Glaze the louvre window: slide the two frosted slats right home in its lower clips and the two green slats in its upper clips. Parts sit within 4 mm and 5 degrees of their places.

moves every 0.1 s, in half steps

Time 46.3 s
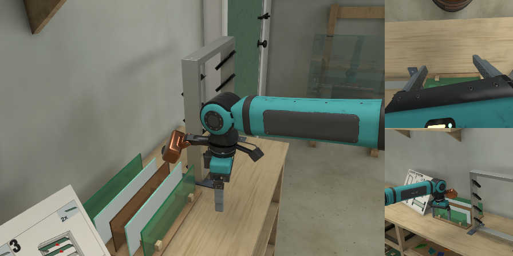C527 R515632414500600500479500402110

R502498500500500500460
R494496499500504500460
R479496498500512500460
R465490498500522500500
R454482497500532500500
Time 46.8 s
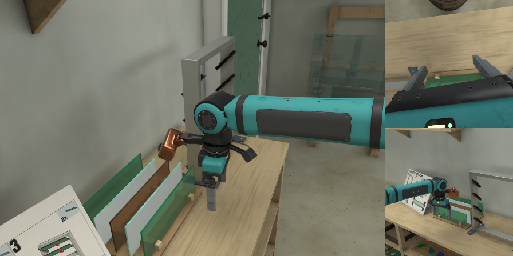C527 R510631414500600500469500405110

R451474496500540500500
R451472494500544500460
R459468496501544502460
R462468498501544502460
R467468497500544500477
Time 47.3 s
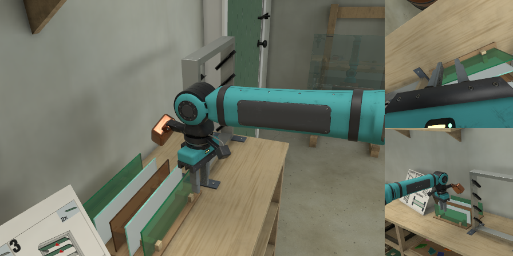C527 R500624413500600500438500422024

R468468497500544500500
R468470496500544500500
R469470497500544500500
R467472498500542500500
R467474501500542500500
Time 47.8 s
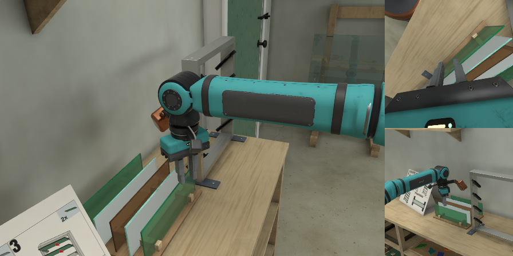C527 R491618413500600500414500449024

R466476502500544500500
R466480504500544500500
R462486507500544500500
R461488509500544500500
R459492512500544500500
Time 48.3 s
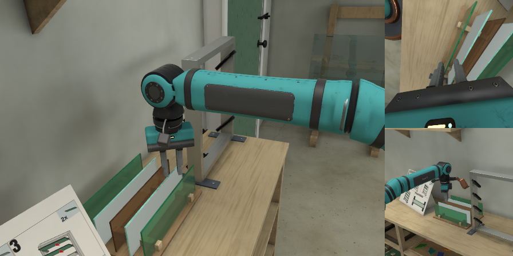C527 R482614415500600500401500484024

R460498515500544500500
R462506518500544500500
R463516518500542500500
R467524519500542500500
R474534521500542500500
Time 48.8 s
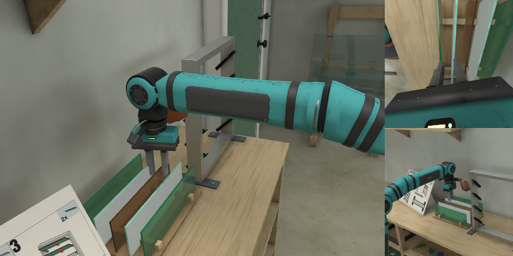C527 R473618419501600500402501520024

R483538519500538500500
R489538515502530501500
R494530508503520501500
R498522501500512500500
R501512497
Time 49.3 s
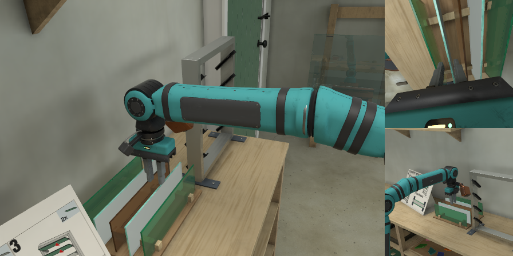C527 R471626422500600500408501539024

R501504497500502500500
hold
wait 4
R504496498
hold
R503494497
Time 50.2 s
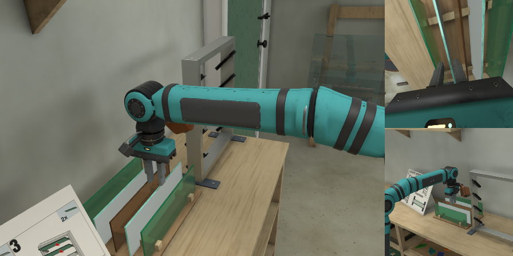C527 R471626422500600500408500539024

R503496497
hold
hold
R502500499
R499516498
R497534497
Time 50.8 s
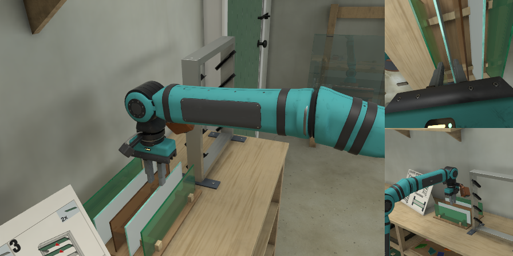C527 R471627422500600500408500539024

R496552495
R498560496
R501552497
R503538497
R501524497
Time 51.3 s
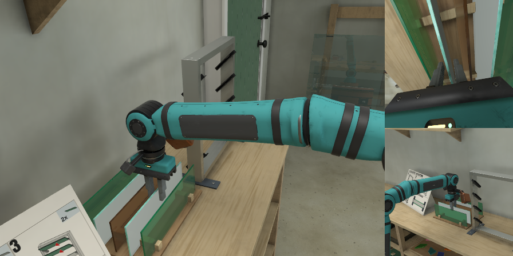C527 R470639421500600500408500539024

R502514499
R500506500
hold
hold
R501498497500500500476
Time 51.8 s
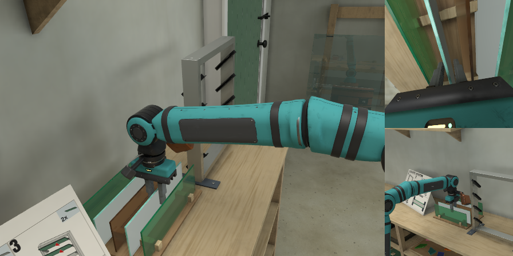C527 R470642421500600500408500539024

hold
hold
hold
hold
hold
R502478499
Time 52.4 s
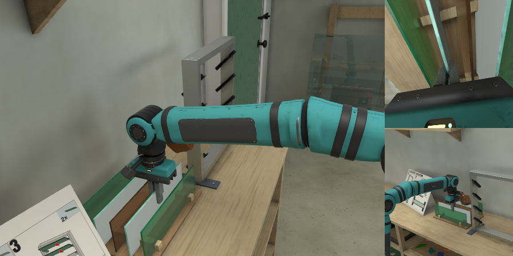C527 R470642421501600500408501539005

R503458501
R502432499502500504500
R500416496503500507500
R510398487505500511500
R524392481506500513500
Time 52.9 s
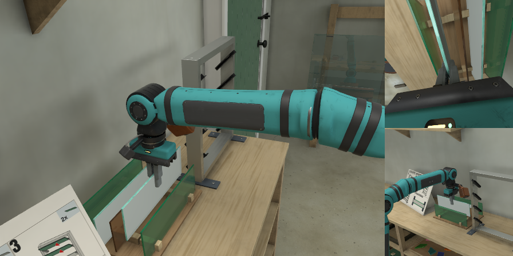C527 R471625420496600502408496539005

R550396478506500515500
R574410481507500517500
R594432496508500518500
R605450516508500518500
R604466538508500518500
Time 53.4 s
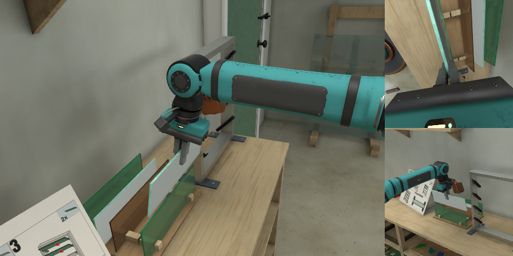C527 R490608420482598507410481539005

R600474555511500519500
R594480566511500521500
R591482574511500521500
R585486583511502521500
R579490590511502521500
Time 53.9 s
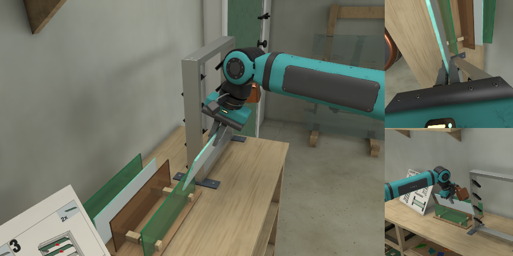C527 R511605437465593514415462536005

R571492596511502521500
R567494600511500521500
R563496606511500521500
R560500609511502521500
R557506610510502519500
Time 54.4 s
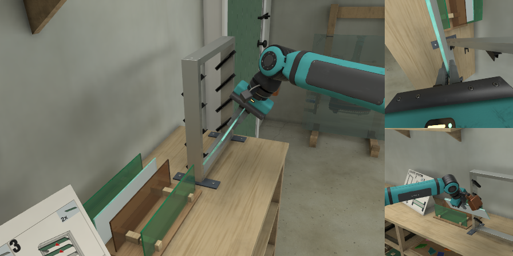C527 R526604462450584521423445533005

R556512611510502519500
R552516611508502518500
R544522609508502518500
R528534601506500515500
R513542590507500512500
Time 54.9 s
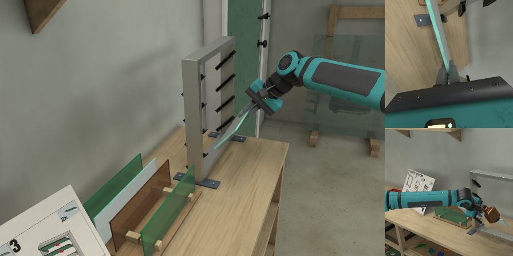C527 R536611487439575526431433529005

R495542570507500510500
R483536546
R482524525502502506500
R487516510
R494504502
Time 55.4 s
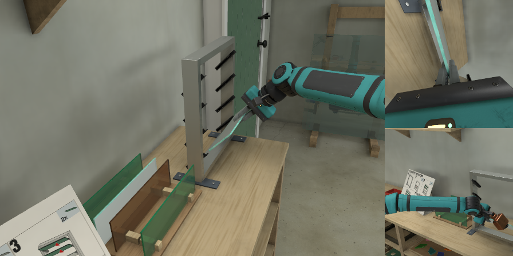C527 R533618496436571528435430528005

hold
hold
hold
R495504498501500502500
R489510500
R483518501
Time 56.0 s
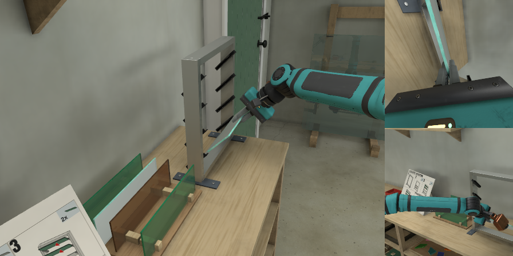C527 R532620496435571528435430528005

R484518503501500502500
R484518503
R485518505
R475526507
R465534511
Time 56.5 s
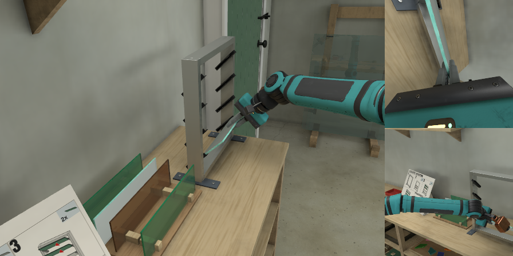C527 R527626498435570529435429528005

R458542514
R455546518
R457544517
R464538513
R474526509
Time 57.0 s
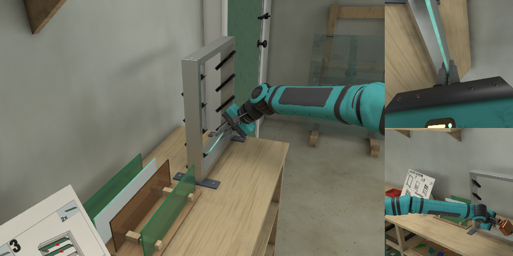C527 R517637503435571528435429528005

R485514505
hold
R497500499
hold
hold
R501496497
hold
hold
hold
R503494497
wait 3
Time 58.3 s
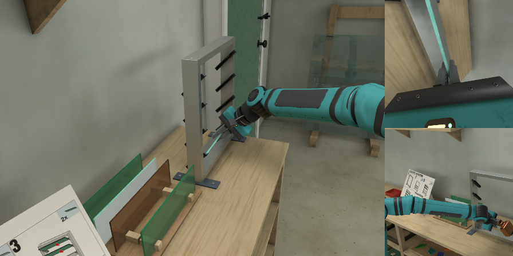C527 R515639503435571529435429528005

R501496497500500500514
R501496497500500500509
hold
hold
hold
hold
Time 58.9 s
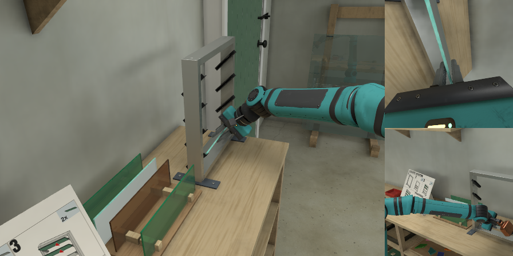C527 R515638503435571528435429528014

R513488494
R525474487
R544450470499500498500
R552434449498498495510
R540428421496498491500
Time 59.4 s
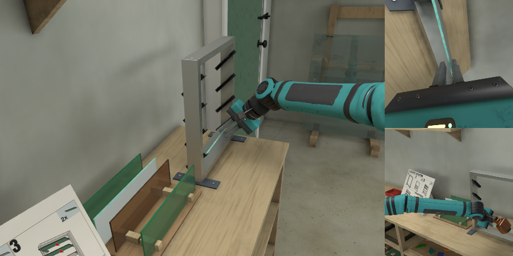C527 R523629497437572527434431528024

R519438400494500487500
R495452387494500485500
R481460382493500483500
R468468381492500482500
R460472380491500480500
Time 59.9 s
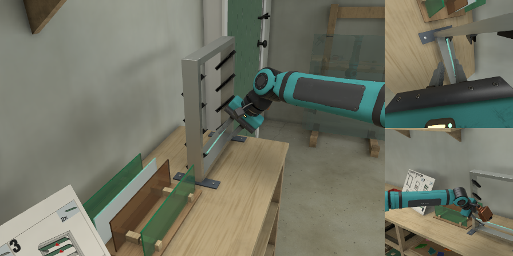C527 R520619470447581524426442532024

R451476384491498480500
R444480385491498480500
R441484386490498478500
R439484385489498479500
R434484389489498479500
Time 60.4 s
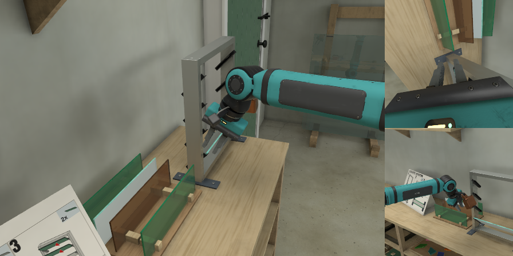C527 R506615444462591518417458536024

R429488393489500479500
R424488400489500479500
R419488405488498479500
R409486418488498479500
R398484433488498479500
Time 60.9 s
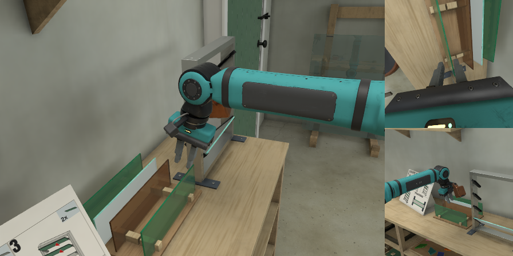C527 R487612422478597510411476538024

R388488460489498481500
R383494488489498481500
R385506516490500482500
R390520533491500484500
R400538542492500486500
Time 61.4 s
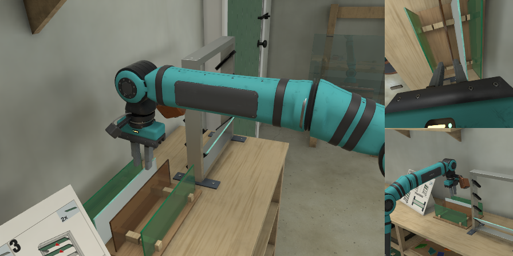C527 R461614423493600504408493539024

R413550541493498488500
R438556532495498489500
R462554519497500493500
R485540506
R496526502
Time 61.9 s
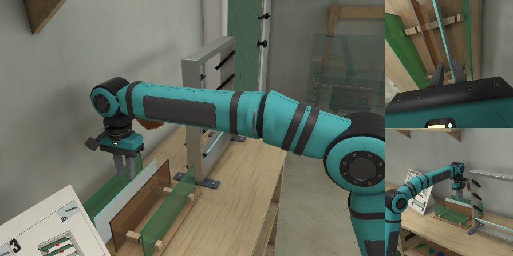C527 R449625429500600500408500539024

R500512500500500500500
hold
hold
hold
R504516498
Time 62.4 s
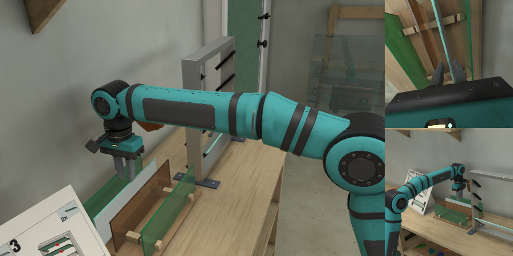C527 R449627429500600500408500539024

R506536498
R504552498
R501554497
R501546497
R503534497
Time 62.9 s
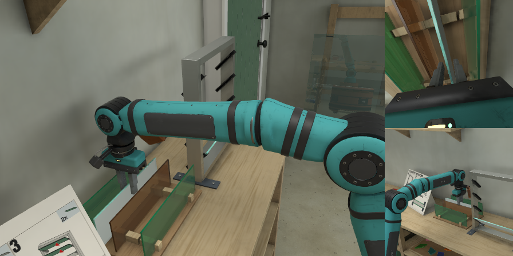C527 R450639429501600500408501539024

R503520497
R503512497
R502504499
hold
R502498499500500500476
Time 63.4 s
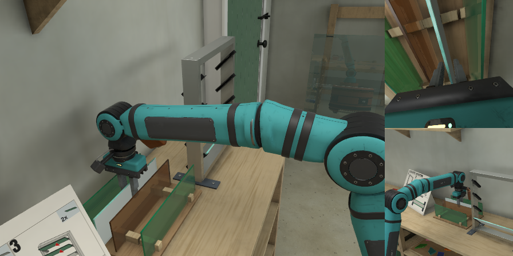C527 R450641429500600500408500539022

hold
hold
hold
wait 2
R501478497
R502458499
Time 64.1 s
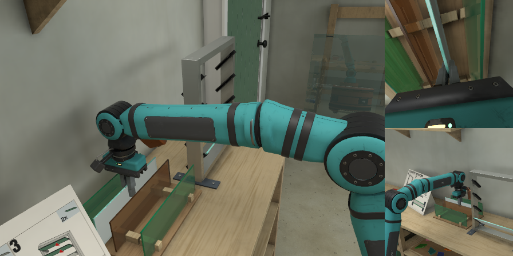C527 R450641429501600500408500539005

R502432499501500502500
R506414498502500506500
R513396490503500507500
R524388481504500509500
R545394467505500511500
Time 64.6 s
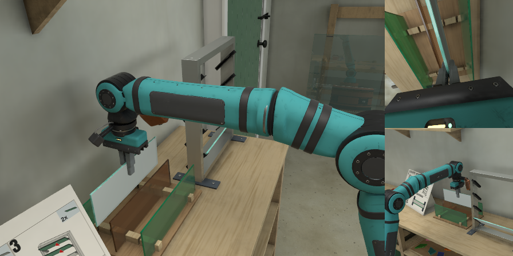C527 R452619427496600502408495539005

R564406457506500515500
R585426454506500515500
R597440458507500517500
R606452473507500516500
R611458489507500516500
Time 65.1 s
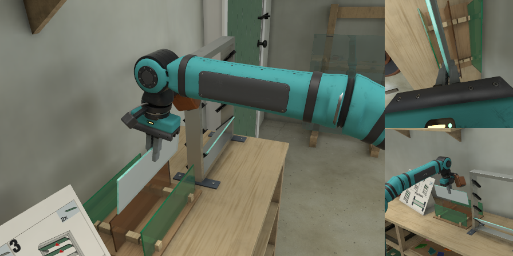C527 R474604418483598507410481539005

R613462505507500517500
R613466519507500517500
R610466533510500518500
R607466545510500518500
R601468559511500519500
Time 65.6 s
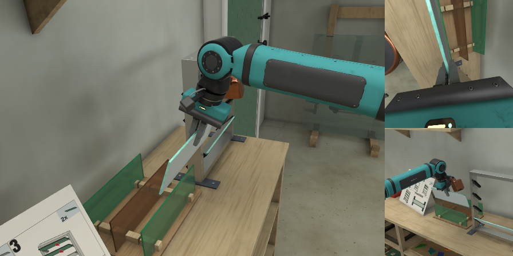C527 R499597425469594513413466537005

R596470568509502520500
R591472576510502518500
R587474582510502518500
R579476588510502518500
R574478592510502518500
